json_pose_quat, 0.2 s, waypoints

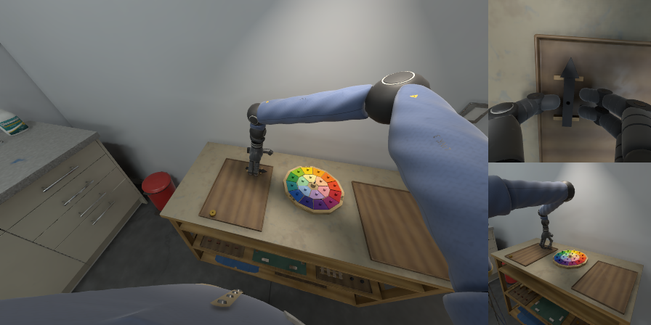R 759 194 19, 0 0 -100, -99 -10 0, 29, tips 0 -27 159, 15 25 160, -15 25 160. Base. Camera 135 27 713, 66 25 -70, 35 -94 0
{"arm": {"position": [0.759, 0.194, 0.019], "rotation": [0.000, 0.743, -0.669, 0.000], "gripper": 0.029, "thumb": [0.000, -0.027, 0.159], "index": [0.015, 0.025, 0.160], "middle": [-0.015, 0.025, 0.160]}, "base": [0.000, 0.000, 0.000]}

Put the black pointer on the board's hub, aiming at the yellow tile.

{"arm": {"position": [0.759, 0.195, 0.015], "thumb": [0.000, -0.026, 0.159], "middle": [-0.015, 0.025, 0.159]}}
